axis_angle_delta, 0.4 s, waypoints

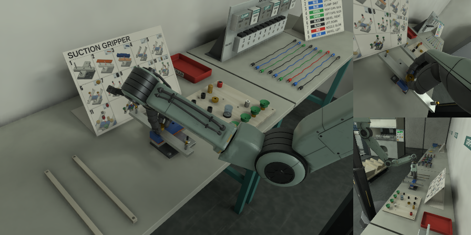R 386 -484 105, -2 -5 -100, -77 -64 5, 17, tips 14 38 147, 31 75 149, 7 74 149, -13 52 68. Base. Camera 611 142 669, -32 -71 -62, -93 36 6

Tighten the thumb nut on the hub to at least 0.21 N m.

rotation: 0.73 0.04 0.69 0.3; gripper: 0.1; thumb: 0.9 1.3 -0.3; index: -0.2 -0.5 -0.2; middle: 0.0 -0.6 -0.2; ring: 0.0 0.0 0.0
base: 0.0 0.0 0.0
